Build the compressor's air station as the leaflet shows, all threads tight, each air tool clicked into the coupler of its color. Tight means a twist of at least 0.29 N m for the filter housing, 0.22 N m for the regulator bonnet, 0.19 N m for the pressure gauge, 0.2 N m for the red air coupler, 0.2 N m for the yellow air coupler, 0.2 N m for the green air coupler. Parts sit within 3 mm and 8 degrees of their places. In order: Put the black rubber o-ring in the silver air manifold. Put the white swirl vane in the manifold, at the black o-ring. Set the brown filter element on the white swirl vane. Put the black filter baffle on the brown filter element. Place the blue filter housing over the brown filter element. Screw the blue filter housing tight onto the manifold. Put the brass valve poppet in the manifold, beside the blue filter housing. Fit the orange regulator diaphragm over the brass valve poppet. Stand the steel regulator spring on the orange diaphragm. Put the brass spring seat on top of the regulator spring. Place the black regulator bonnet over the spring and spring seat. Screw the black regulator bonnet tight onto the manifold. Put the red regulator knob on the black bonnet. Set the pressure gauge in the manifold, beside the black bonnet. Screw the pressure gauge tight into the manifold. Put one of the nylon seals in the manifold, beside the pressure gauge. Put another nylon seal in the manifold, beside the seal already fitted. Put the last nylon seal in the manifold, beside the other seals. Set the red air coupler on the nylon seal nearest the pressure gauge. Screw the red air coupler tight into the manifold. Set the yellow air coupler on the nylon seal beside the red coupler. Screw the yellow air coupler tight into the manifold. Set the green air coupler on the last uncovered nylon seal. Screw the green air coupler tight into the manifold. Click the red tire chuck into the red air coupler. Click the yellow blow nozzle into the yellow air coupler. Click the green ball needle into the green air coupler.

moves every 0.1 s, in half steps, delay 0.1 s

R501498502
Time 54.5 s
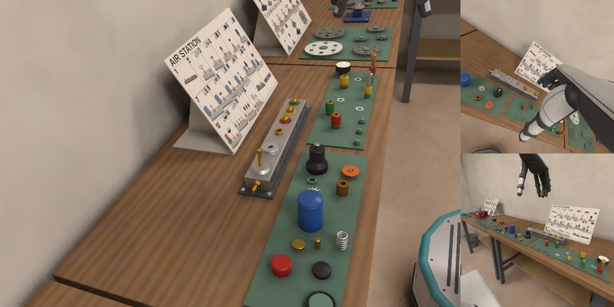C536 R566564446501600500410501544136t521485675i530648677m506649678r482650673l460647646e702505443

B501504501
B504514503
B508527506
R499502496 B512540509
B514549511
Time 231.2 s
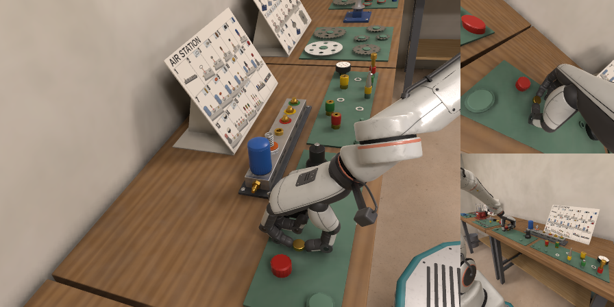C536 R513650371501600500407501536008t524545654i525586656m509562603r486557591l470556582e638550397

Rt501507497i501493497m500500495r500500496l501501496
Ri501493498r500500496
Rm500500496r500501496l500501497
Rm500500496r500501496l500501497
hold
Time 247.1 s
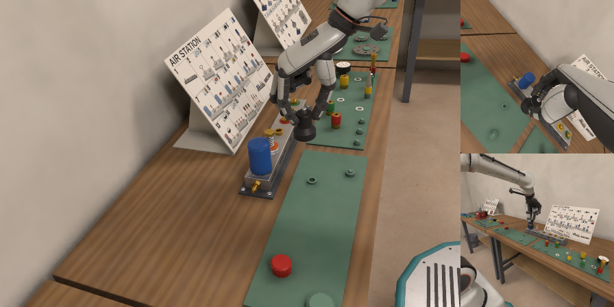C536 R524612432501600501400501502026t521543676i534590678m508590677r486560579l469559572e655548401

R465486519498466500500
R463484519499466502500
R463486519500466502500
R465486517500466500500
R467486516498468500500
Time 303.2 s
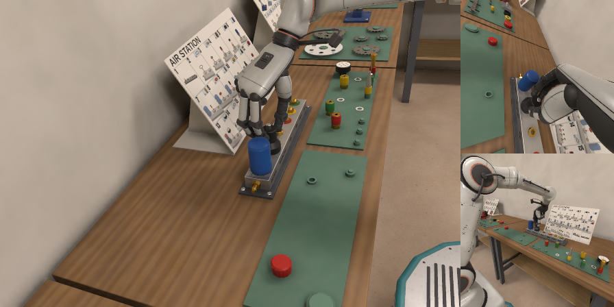C536 R506626441501600500417501445027t521543677i534591678m509591678r486558583l470558575e622555417

R502498500500552500500t502519495r500502498l500501498
R502498500500566502500t502522493i498491497m500490496
R502498500502564501500t504525492i498490497m500488495r499502499
R502496500502558501500t505528491i498489497m499487495r499502499
R502496501502552501500t507520494i499493498m499490496
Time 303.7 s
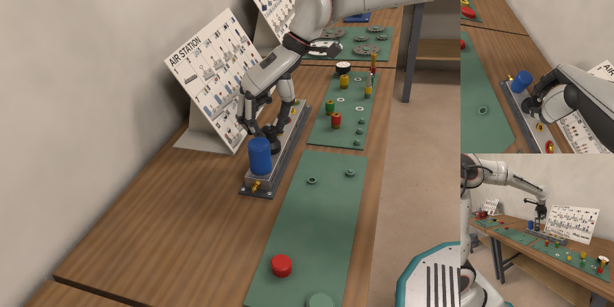C536 R506626441502600499401501485027t518543676i534590677m509592678r486560580l469559573e632551411

R502496501502544500500t508521494m499489496r500501499
R500496502502540500500t510523493i498492497m500487495
R501496504502538500500t511526492i497490497m500486495
R503496503502540500500t511527491m499485494
R503496503502540500500t512527491
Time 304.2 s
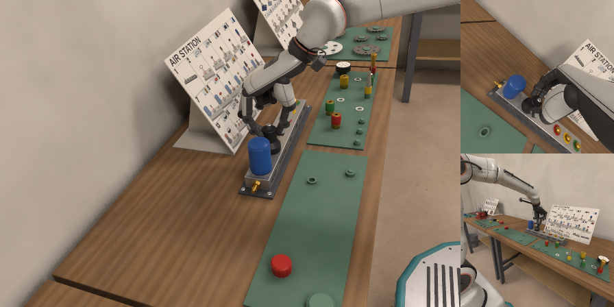C536 R505626441501600498403502525026t516544676i535589677m509592678r486561579l469559572e637550407

R503496503502528500500
R502496501502514500500
Rt515526492i497488497
hold
Ri497489496m500488495
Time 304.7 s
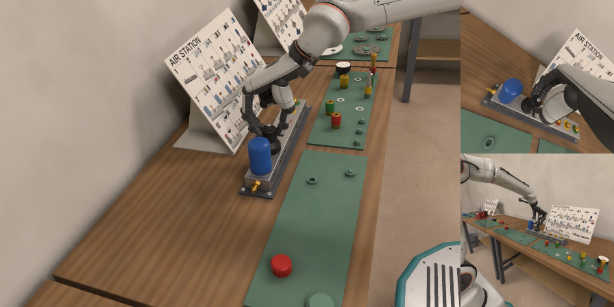C536 R505626441500600499410501544025t515545676i535590678m508591677r486561579l469559572e638550406

Rt507512497i498495498m500494498
Rt499500500i500501500m500501500
Rt500499500
Rt500499500i500501500m500502500
R502498500t501499500i500502500m500502500
Rt501497500i500503500m500503500
Rt501496500i500504500
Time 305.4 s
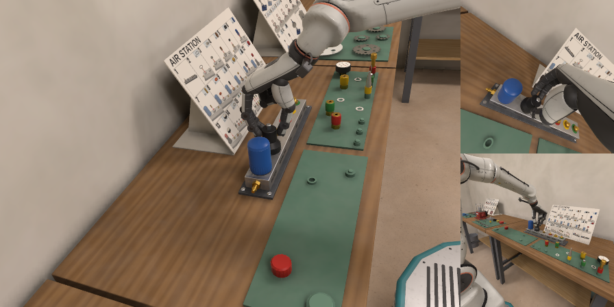C536 R505626441501600499410501544030t514542676i535593678m509593678r486561579l469559572e638550406

Rt501496500i500502500m500501500r500499501l500499501
Rt503497500i499500500r500498506l501498505
Rt505499500r500498505l500498504
Ri499500500m500501500r500498509l501498508
Rt503500500l500499505
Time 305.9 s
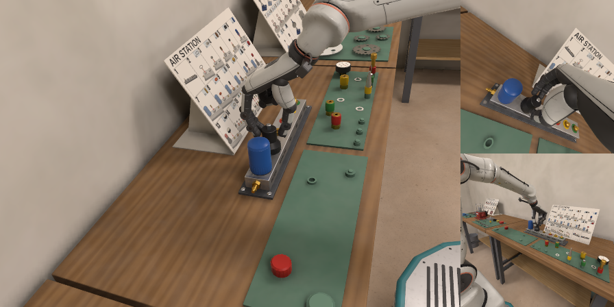C536 R505626441501600499410501545037t518537676i534596678m509595678r486559584l469557576e638550406

Rr500499506l501500504
Rl501500502
R502498500500486500500r500500503l501500502
R502498500500464500500r500500502l500500502
R502498501500450500500l500499502
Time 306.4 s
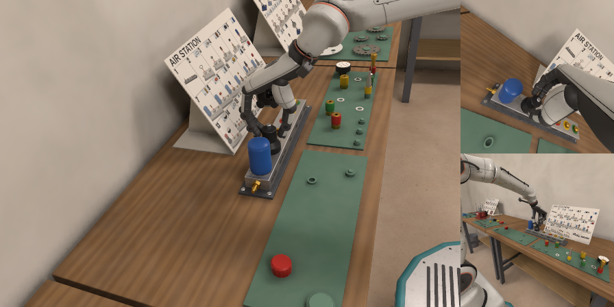C536 R505626441501600499409501541038t521537676i534596678m509596678r486557592l470556583e638550406

R503498503498448500500
R503498503499458502500
R500498502499478502500
hold
hold
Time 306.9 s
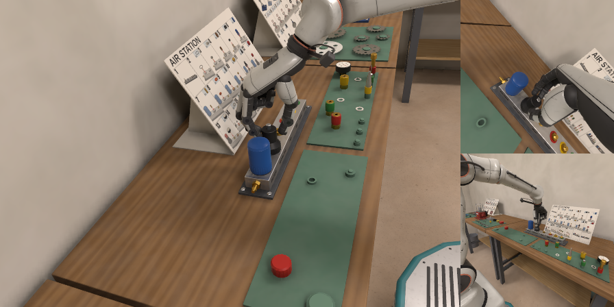C536 R506626441501600500400501504038t521537676i534596678m509596678r486557594l469555585e635550408

hold
Rt501504500i500495500m500496500
hold
Ri500495500m500496500
Rt500503500i500499500m500496500
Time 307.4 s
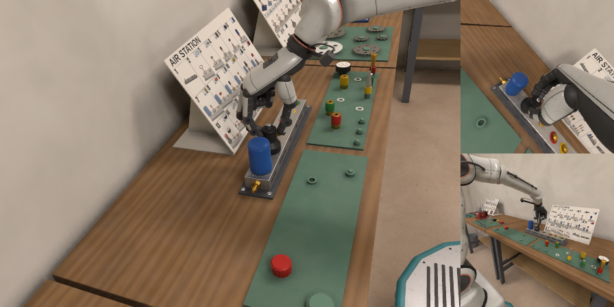C536 R505626441501600500400501504031t521540676i534592678m509593678r486557594l469555585e635550408

Rt500498500m500499500
Rt501507499i499495499m500497499r500500499l501501499
Rt501516496i499490497m500493497r500500496l501501496
Rt502518495i499490497m500492496
Rt502518495i498489497m500491497r500500496l501501496
Rr500500496l501501496
R502498500500508500500r500500496
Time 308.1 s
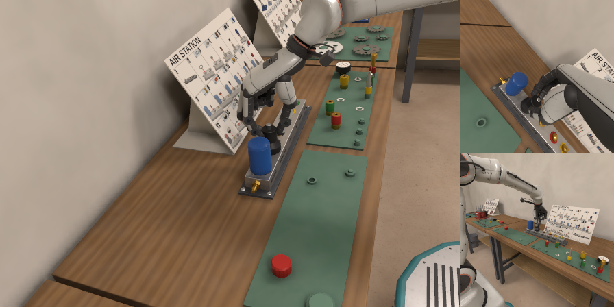C536 R505626441501600500400501504027t521542676i534591678m509591677r486557589l470557580e635550408

R502498500500522500500r500501496l500501497
R502498501500528500500r500501496l500501497
R502498501500520500500
R502498501502512500500t505518495m499490496r499501496l500501497
R502498501502510500500t507521494i498489497m499488496
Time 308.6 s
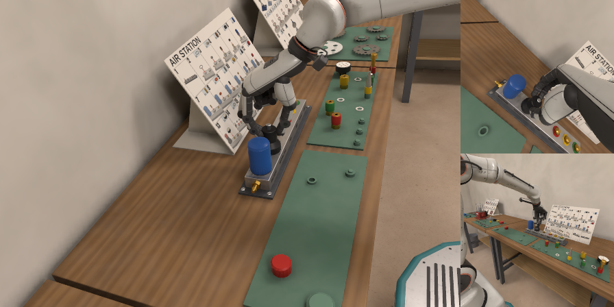C536 R505626441501600499402501520027t518542676i534590678m509592678r486558583l470558575e637550407

R503498503500510500500t508524493i498488496m499487495r499502498l500501498
R503498503500510500500t509525492i498487496r500502498
R503498503502510500500
R503498503502510500500r500502499
R503498503500512500500
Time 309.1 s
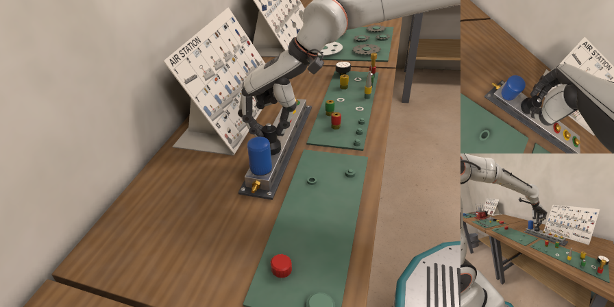C536 R505626441501600499404501528026t517543676i535589678m509591678r486560580l469559572e637550407

R503498503500512500500t511525492m499486494
R503498503500512500500
R503498503502512500500t513525492
R503498503502510500500
R503498503500510500500
